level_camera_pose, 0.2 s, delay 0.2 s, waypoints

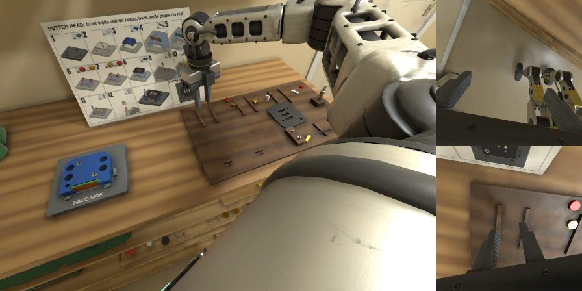R -51 365 484, -1 100 -1, 74 1 68, 31. L -434 209 -116, 0 100 0, 77 0 64, 110. Base. Head -44 51. Camera 433, 0 78 63, 100 0 0
R487591371499600499574501568031 L392552221500600500577500564110 B500500500 E500500

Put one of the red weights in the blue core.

R504592387500600500574500568028 E501500
